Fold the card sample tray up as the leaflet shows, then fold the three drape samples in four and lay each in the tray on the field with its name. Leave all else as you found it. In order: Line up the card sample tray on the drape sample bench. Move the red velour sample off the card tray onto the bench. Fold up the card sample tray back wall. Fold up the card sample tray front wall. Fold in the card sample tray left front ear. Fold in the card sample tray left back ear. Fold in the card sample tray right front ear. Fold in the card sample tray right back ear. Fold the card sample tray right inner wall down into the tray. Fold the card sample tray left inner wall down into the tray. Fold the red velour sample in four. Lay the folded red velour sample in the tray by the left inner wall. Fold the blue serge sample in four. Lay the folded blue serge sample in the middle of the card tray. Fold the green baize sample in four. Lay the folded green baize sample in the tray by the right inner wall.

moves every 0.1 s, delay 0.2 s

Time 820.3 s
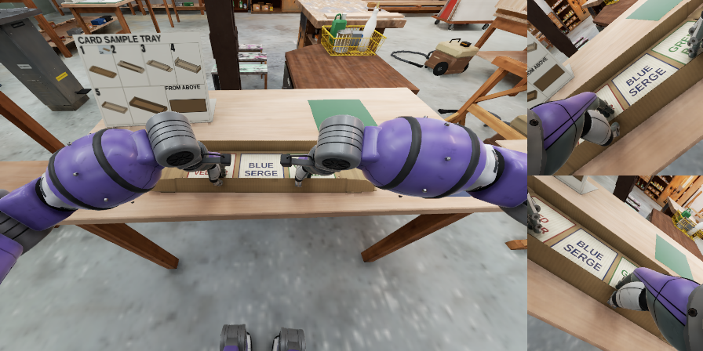C551 R528600320499597477505523597028t526568607i522606624m504617623r488607622e599547281 L469600323499597478494478403032t521440615i521394624m506393625r488393621e401562278

Lt510488491
Lt509482484
hold
hold
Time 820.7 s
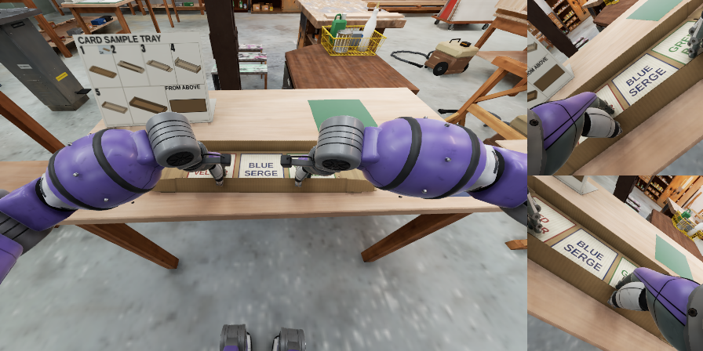C551 R528600320499597477505523597027t526569607i522606624m504617623r488607622e599547281 L469600323498597478494478403031t527439614i521394624m506393625r488393621e401562278

Rt500503498m500493503
Rt500501499m500494502
Rt500499500m500496502
Rt500499501
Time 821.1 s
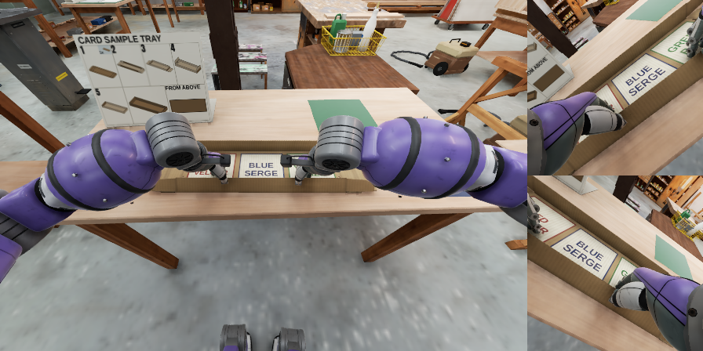C551 R528600320499597478505522597024t525572604i522606624m504616623r488607622e599547281 L469600322499598478494478403025t535433608i521394624m505392625r488393621e400562278

Rt499502498m500494503
hold
hold
Rt510498502
Rt512492505
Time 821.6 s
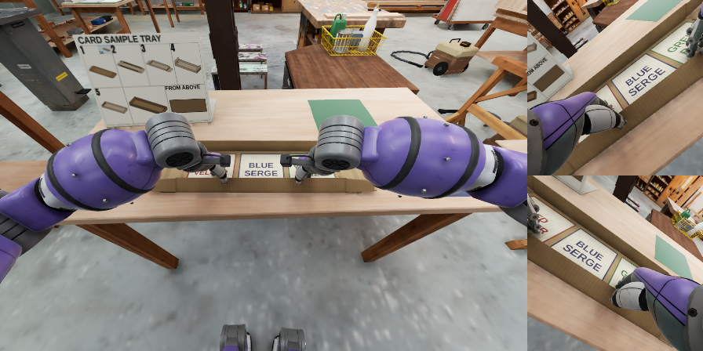C551 R528600320499597478505522597023t524573603i522606624m504615623r488607622e599547281 L469600322499598478494478403025t535433607i521394624m505393625r488393621e400562278

Rt511491505
Rt505498501
Rt501504498m500494503
Rt498506498
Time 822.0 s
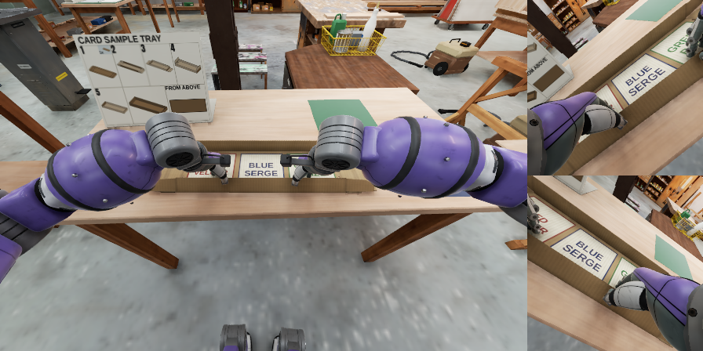C551 R528600320499597478505522597030t537566608i522606624m504615623r488607622e599547281 L469600322499598478494478403025t535433607i521394624m505393625r488393621e400562278

hold
Rt499501501
hold
hold
R501511497497500500500t500499501 L500512500497499500500
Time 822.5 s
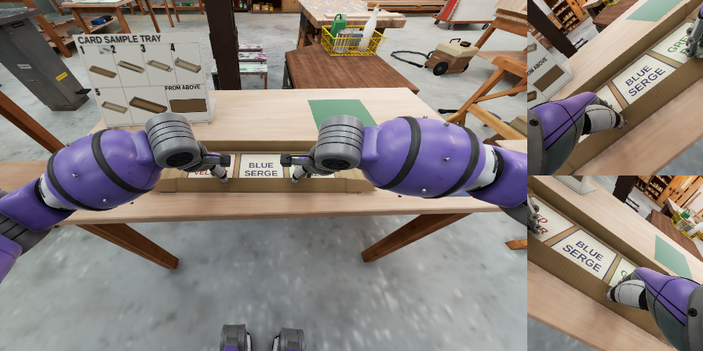C551 R528600320499597478505522597025t535571607i522606624m504615624r488607622e599547281 L469600322499598478494478403025t535433607i521394624m505393625r488393621e400562278

R501513496499500500500 L500513499499499500500
R501513496500500500500 L500514499500499500500
R501513497501500500500 L500514499501499500500
R501514497501500500500 L499515499501499500500
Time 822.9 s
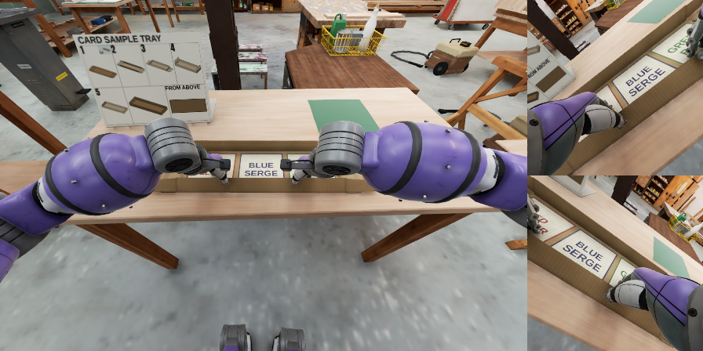C551 R528601320499599483505517598026t535570608i522606624m504615624r488607622e599548280 L469600322499599483494483402023t534432606i521394624m505393625r488393621e399563276

R501514497501500500500 L499515500500499500500
R501515497500500500500t500501500 L499515500500499500500
R501514497500500500500 L500515500500499500500
hold
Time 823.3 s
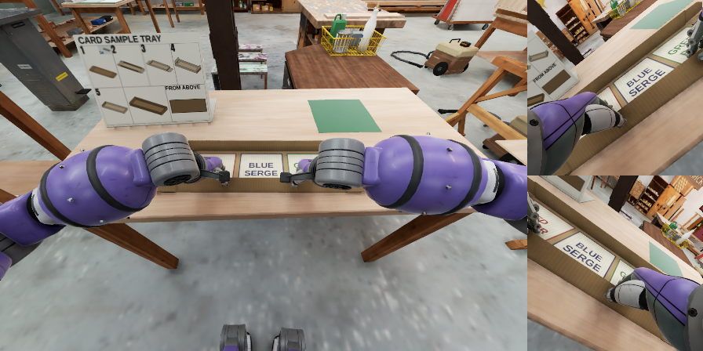C551 R528602319500600492505508600026t535570608i522606624m504615624r488607622e600550279 L469602322500600492494492401021t534430604i521394624m505393625r488393621e398564274

R501512499t499500500 L499513501496499501500
hold
Rt500494503
R501511499495500500500t500493503
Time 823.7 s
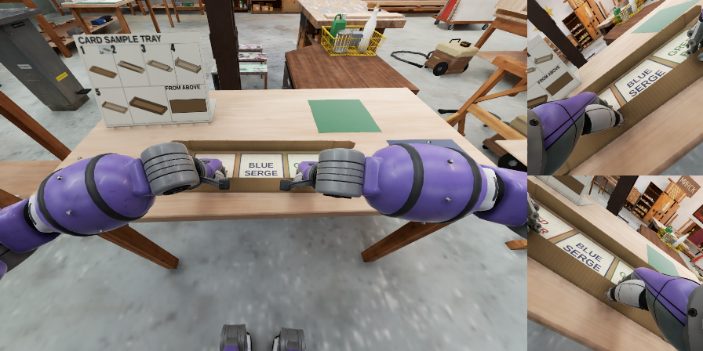C551 R528603319500600495505505600025t535570608i522606624m504616623r488607622e601551278 L469602321500600496494496400020t534428603i521394624m504392625r488393621e397564272

R501513499497500500500t502493503 L499514502497499501500
R501515498499500500500t501501499 L499516501499499500500
R501514498498500500500t499506497 L499516501498499500500
R501513499
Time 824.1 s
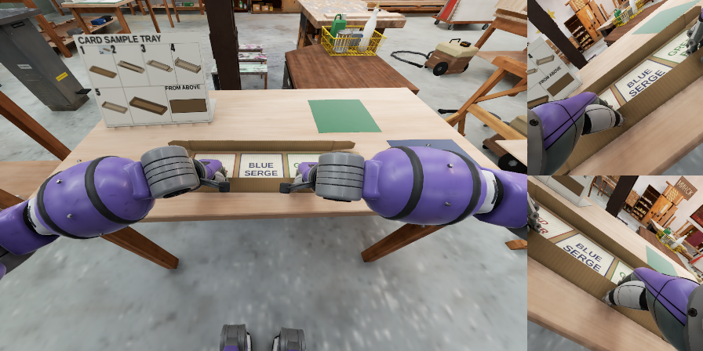C551 R528603319500600498505502600032t536564611i522606624m504615623r488607622e601551278 L469603321500600498494498400020t534428602i521394624m504392625r488393621e397565272

Rt499505497
Rt501500500
Rt502492505
hold
Rt501492505
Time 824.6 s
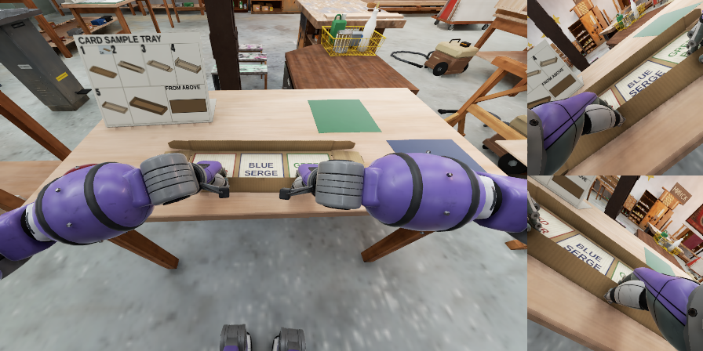C551 R528604319500600501505499600028t535569608i522606624m504617623r488607622e601553277 L469603321501600501494501400019t534427602i521394624m504392625r488393621e396565271

Rt499501500
Rt499507496
Rt499508495
Rt499507495
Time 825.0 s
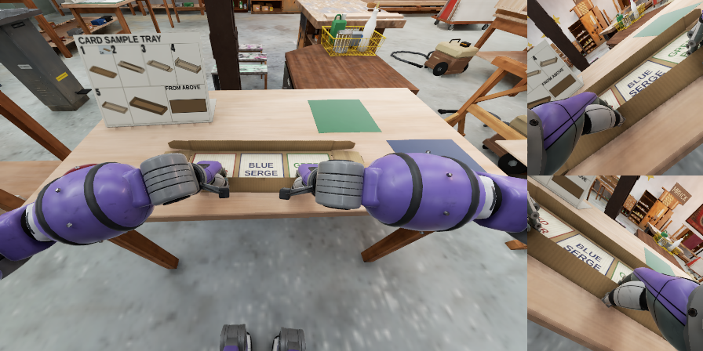C551 R528604319500600501505499600034t536562613i522606624m504616623r488607622e601553277 L469603321501600501494501400019t534427602i521394624m504392625r488393621e396565271

Rt499504496
Rt500499500
Rt501493504
hold
Rt500500501
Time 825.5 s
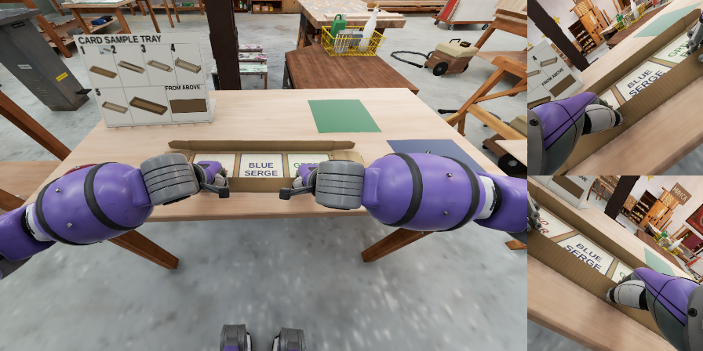C551 R528604319500600501505499600028t536568608i522606624m504617623r488607622e601553277 L469603321501600501494501400019t534427602i521394624m504392625r488393621e396565271

Rt499505498
Rt499506496
Rt499504497
Rt500499500
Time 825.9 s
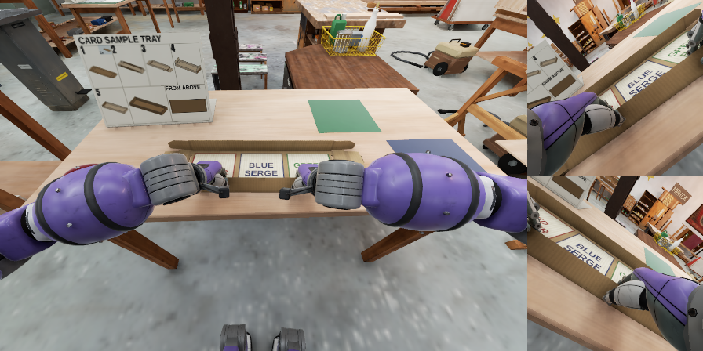C551 R528604319500600501505499600030t536567610i522606624m504616623r488607622e601553277 L469603321501600501494501400019t534427602i521394624m504392625r488393621e396565271

Rt501493504
Rt501492505
Rt500499501
Rt499505497
Rt499507496
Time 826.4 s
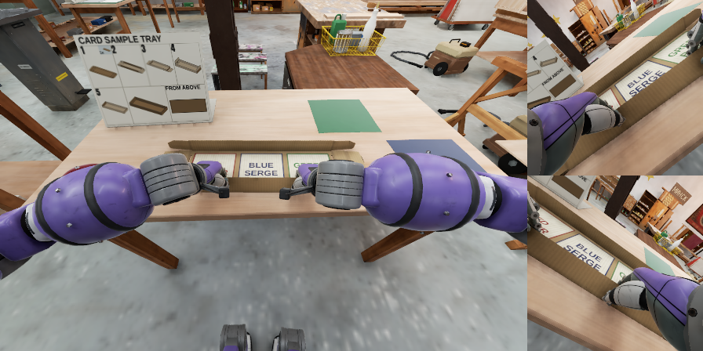C551 R528604319500600501505499600033t536563612i522606624m504616623r488607622e601553277 L469603321501600501494501400019t534427602i521394624m504392625r488393621e396565271

Rt499506496
Rt499505496
Rt500499500
Rt501492504
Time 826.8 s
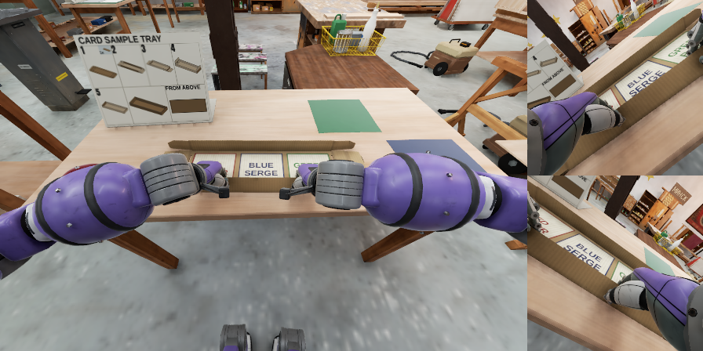C551 R528604319500600501505499600028t536569608i522606624m504617623r488607622e601553277 L469603321501600501494501400019t534427602i521394624m504392625r488393621e396565271

Rt501492505
Rt501496503
Rt499504498
Rt499507497
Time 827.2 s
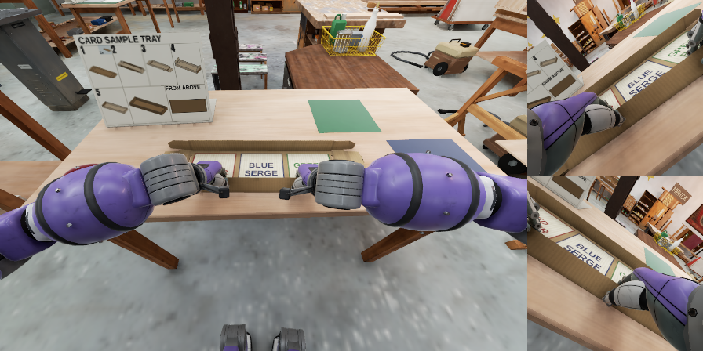C551 R528604319500600501505499600034t536562612i522606624m504616623r488607622e601553277 L469603321501600501494501400019t534427602i521394624m504392625r488393621e396565271

Rt498507496
Rt499505497
Rt500499500
Rt501493503
Rt501492504
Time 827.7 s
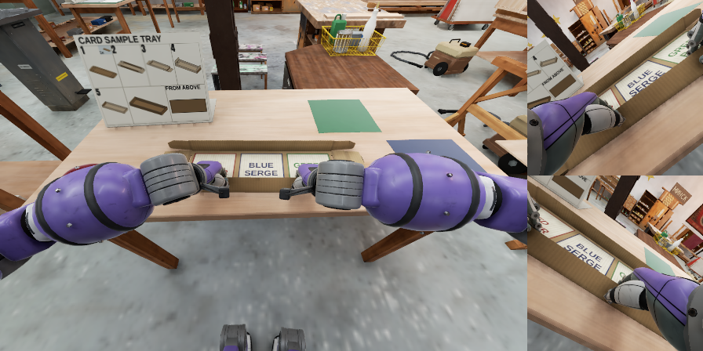C551 R528604319500600501505499600028t535568609i522607624m504617623r488607622e601553277 L469603321501600501494501400019t534427602i521394624m504392625r488393621e396565271

Rt501497502
Rt499505498
Rt499507496
Rt498507496
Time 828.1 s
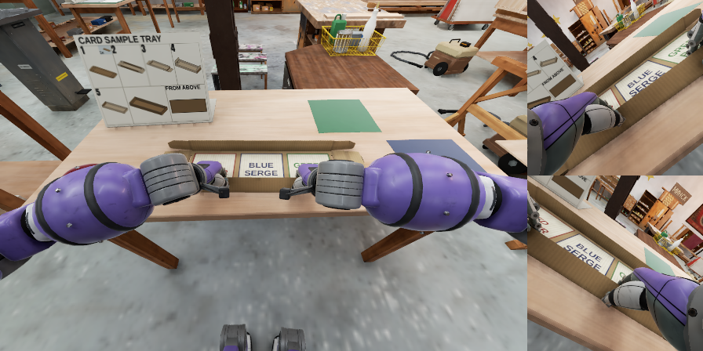C551 R528604319500600501505499600033t536563612i522606624m504616623r488607622e601553277 L469603321501600501494501400019t534427602i521394624m504392625r488393621e396565271

Rt498504497
Rt499500500
Rt499496502m500494502 Lt498497498m501506502
R501510501492501500500t501499501m500498501 L499512503492500501500t499499499m500502501
R501509501491500500500t501500500i500501500m500500501 L499510503490500501500t500501500m500500501
R502507501490500500500t502500499i500501500m500500501 L499509503490499501500t501501501i500498500m500500501r500499500
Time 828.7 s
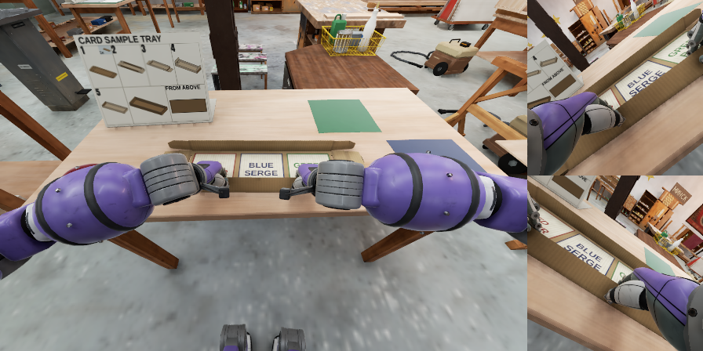C551 R528604319500600501505499600029t535568609i522607624m504617623r488607622e601553277 L469603321501600501494501400019t534427602i521394624m504392625r488393621e396565271

R502507501490500500500i500502500 L499509503490499501500t501501501i500497499
R501506502490500500500t502498500i500502499m500499501e499494504 L499509503490499501500t502502501i500497499
R501506502490500501500t504485507m499495502 L500508503490499501500t503519512m500501500
R501506502491500501500t493467513i500501500m500490503 L500508503490499501500t494553522i500501501m500502501
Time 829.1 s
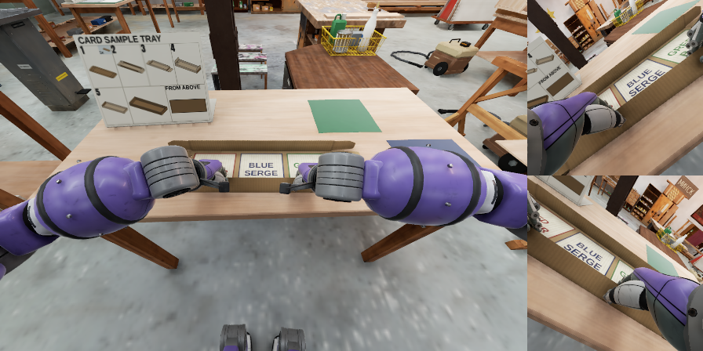C551 R528603319500600495505505600031t537567609i522608623m504618622r488607622e600551278 L469602321500600495494495400022t534429602i521392623m504392625r488392621e397564273

R501506501491500500500t486454514i499500500m500487504 L500507503490500501500t482580519r500501500
R501506500491500500500t487456510i500499500m500485504 L499506502491500501500t476576502i500503501
R501505499491500500500t491458503m499484504 L499506500492500500500t488537498m500500502
Rt491471499m499482504 L500507499493500500500t498507499
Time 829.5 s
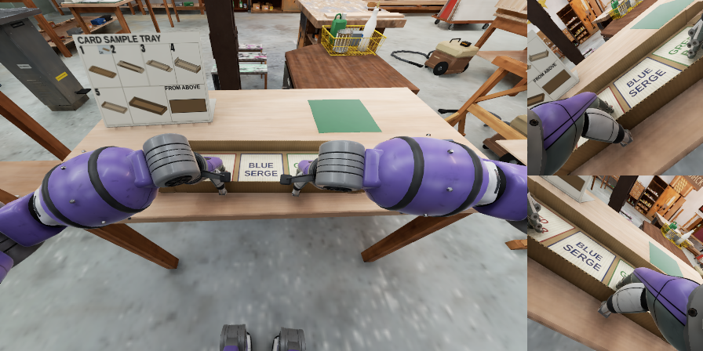C551 R528602319500599489505511599068t529529624i521608623m504616622r488607622e600549279 L469601322499599488494488401083t525492626i521394624m504394624r488393621e399564275

Rt492481497m499481504 L500507499t499494503m499500502
Rt493490498m499480504 Lt499496501
Rm500480504 Lt498498500
Rm500481504 Lm499499501
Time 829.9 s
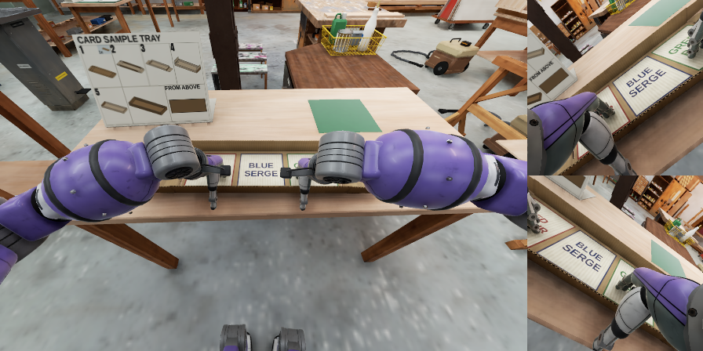C551 R528601319500599486505514599096t519494624i521606624m504612623r488607622e600548279 L469601322499599485494485401096t517512623i521397625m504394625r488393621e399563275

hold
Rm500483503 L499507498
L499502498
L499494499i501499500
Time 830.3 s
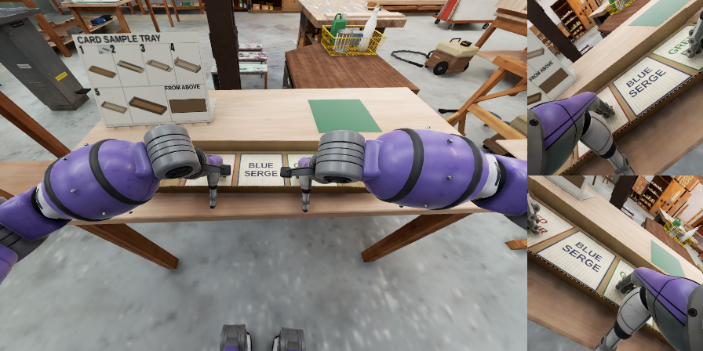C551 R528601319500599486505514599096t516489623i521606624m504606625r488607622e600548279 L469601322499599485494485401096t515510623i521397625m504394625r488393621e399563275

L497486500
L494478500m500501500e496487505
Rm500487502 L490476500500500500500r500501500e491484501
L487478501502501500500r500502500
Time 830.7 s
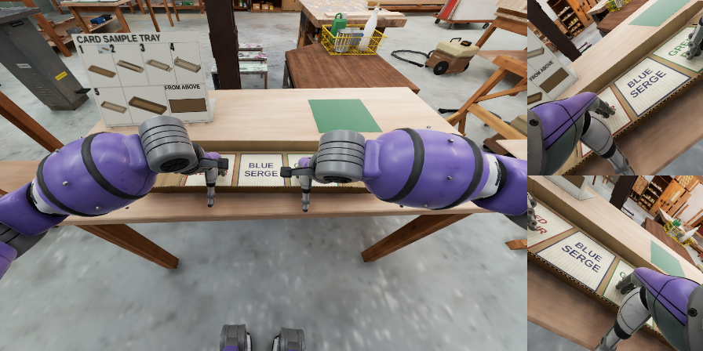C551 R528601319500599486505514599096t516489623i521606624m504604625r488607622e600548279 L468595321499598482494482402096t515510623i521396625m503393626r488393621e398560276

Rm500488502 L482485501506504498500
Ri500499501m501491502 L478492501509506497500
Ri500498501 L476496500511507497500
Rm501493502 L477496500511507497500
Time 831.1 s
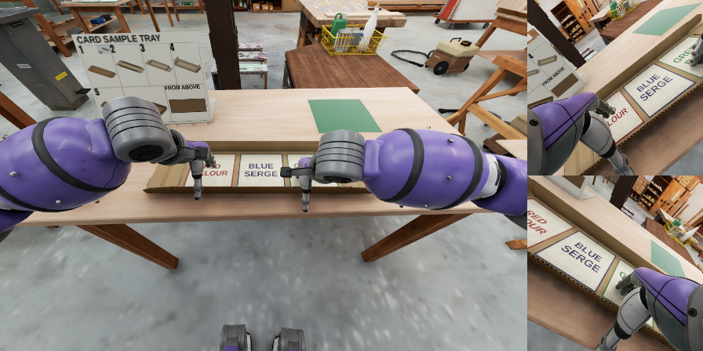C551 R528601319500599486505514599096t515489623i521606624m504601626r488607622e600548279 L462589322500599488491488401096t515510623i521396625m503394626r488395621e394556273

Rm501494502 L478497500511508497500
Rm501495502r500499500 L478497501512508497500
Rm500496502r500498500 L478498501512507497500
Rm500497502 L478497500512507497500
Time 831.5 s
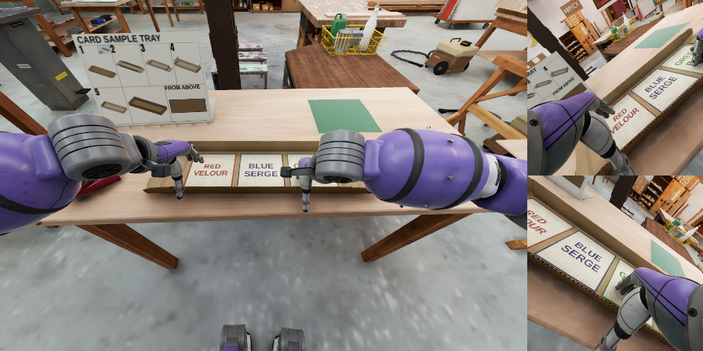C551 R528601319500599486505514599096t515489623i521604625m504602626r488607622e600548279 L451587323505600506478507403096t515510623i521396625m503394626r488395621e380545255

L478497500512507497500
Rm501498502 L476497500512508497500
Rm501499502 L477497501512508497500
L477497501512507497500
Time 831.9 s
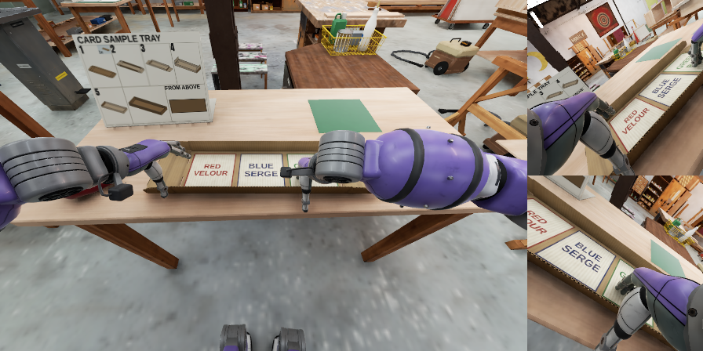C551 R528601319500599486505514599096t515489623i521604625m504603626r488605622e600548279 L442586323510597523469525408096t515510623i521396625m503394626r488395621e374530241

Rm501500501 L479498501511507496500m501502499
L481501501509507497500
Rm501501501 L487510501506505498500m500501500
L495519502
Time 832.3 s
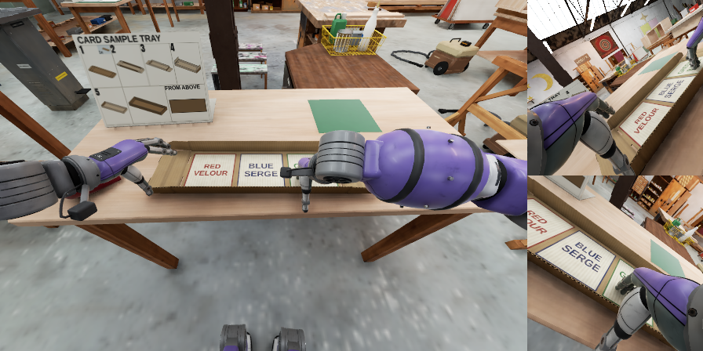C551 R528601319500599486505514599096t515489623i521604625m504603626r488605622e600548279 L433584324517592536461540417096t515510623i521396625m504396625r488395621e374519233

R501509498495500501500m501502501 L500524502
Rm501502501 L500523502
Rm501503501 L500515501
R500510497m500504501
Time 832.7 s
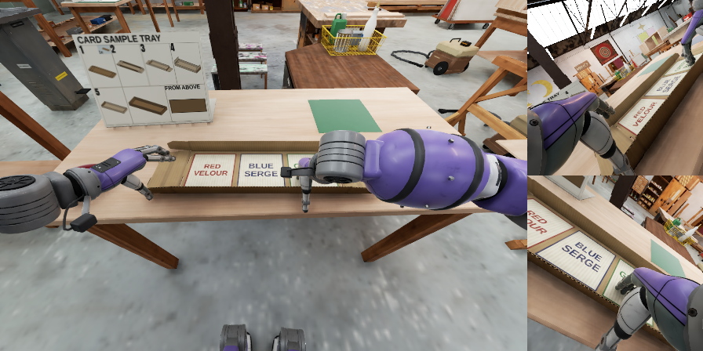C551 R528601319499599486505514599096t515489623i521604625m504603626r488605622e600548279 L432592324519591538460542419096t515510623i521396625m504395625r488395621e374523234

hold
R500510497495500500500m501505500
hold
Rm501505500
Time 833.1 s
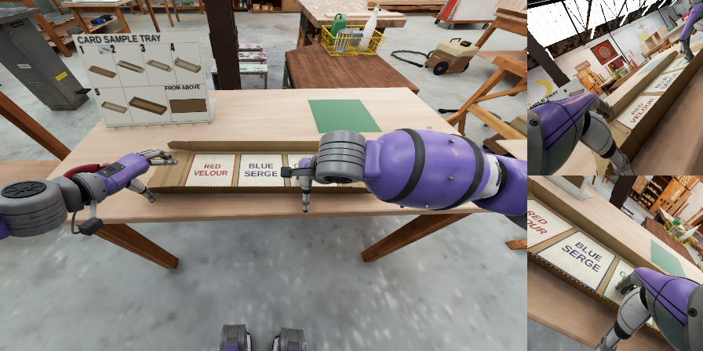C551 R528601319500599486505514599096t515489623i521604625m504604626r488605622e600548279 L432594324519591538460543419096t515510623i521396625m504395626r488395621e373525235

Rm501505501
Rm501506501
L500501502
hold
Rm501507500 L500501502
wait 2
Rm501508500 L495501511
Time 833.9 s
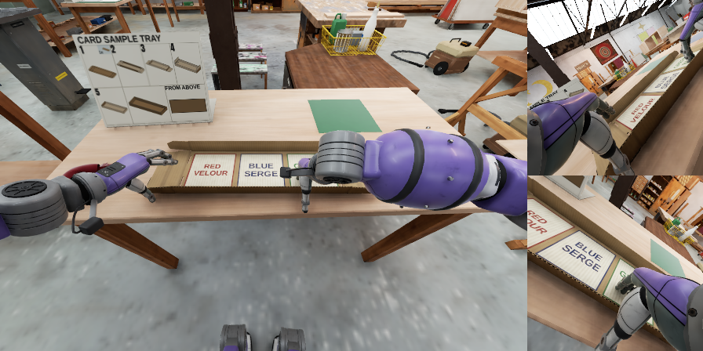C551 R528601319500599486506514599096t515489623i521604625m504605625r488605622e600548279 L432594325519591538460542419096t515510623i521396625m504395626r488395621e373526235

L491500522
L492500527
Rm501508500 L497500527
L502500527
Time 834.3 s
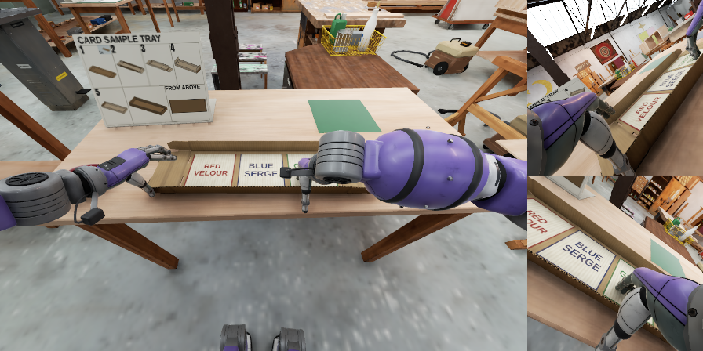C551 R528601319500599486506514599096t515489623i521604625m504605625r488605622e600548279 L430594330519591538460542419096t515510623i521396625m504395626r488395621e374527237

Rm501509500 L507500526
L512501524
L515501522
Rm501509499 L518501518
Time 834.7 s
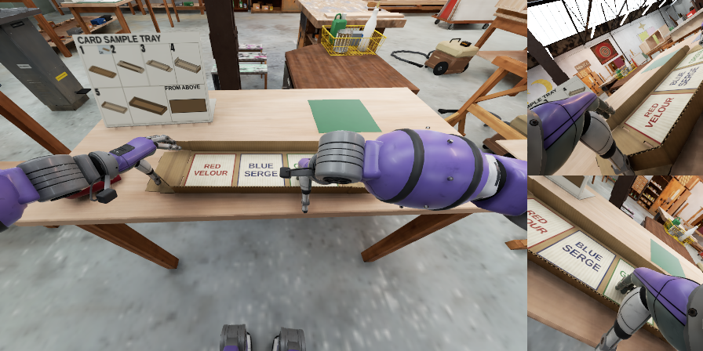C551 R528601319500599486506514599096t515489623i521604625m504605626r488605622e600548279 L431594340519591538460542419096t515511623i521396625m504395626r488395621e375533243

L521500515
L524500510
Rm501510499 L526500505
L526501499t500501499
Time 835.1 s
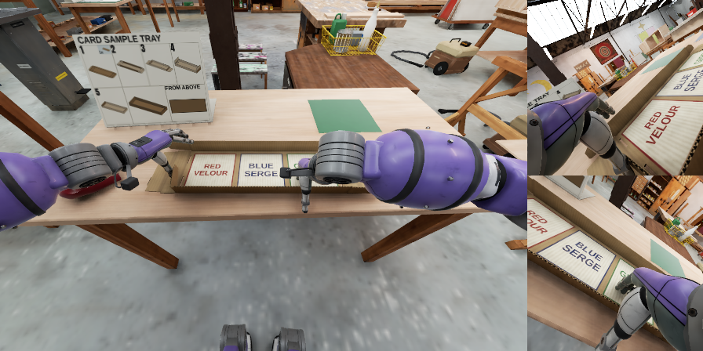C551 R528601319500599486506514599096t515489623i521604625m504606625r488605622e600548279 L439594347519591538460542419096t515510623i521396625m504395626r488395621e377540251

L525501495t500503498
L523501491t500503498
Rm502510499 L520500488
L512500491t501501500e500500501
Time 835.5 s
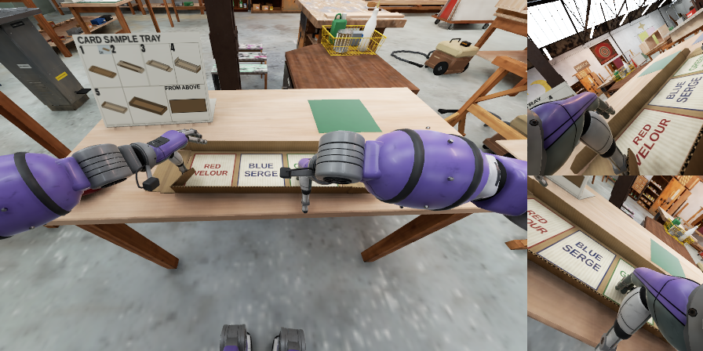C551 R528601319500599486506514599096t515489623i521604625m504606625r488605622e600548279 L451594345519591538460542419096t514513621i521396625m504395626r488395621e380546255

hold
hold
R501509500m501510499
hold
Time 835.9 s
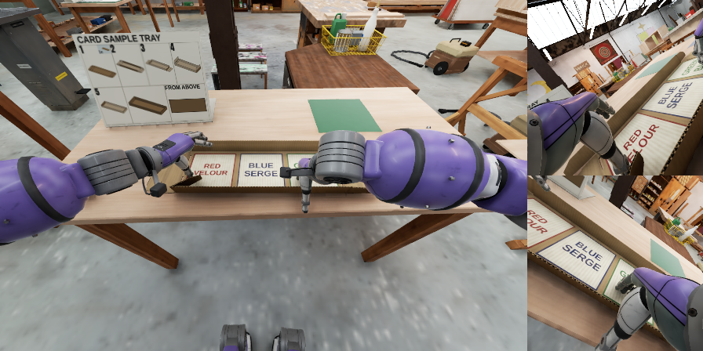C551 R528601318500599485506515599096t515489623i521604625m504606625r488605622e600548279 L454594342519591538460543419096t515514621i521396625m504395626r488395621e380546255

hold
Rm501511499
hold
hold
hold
L501501502
L501502502
L501502501
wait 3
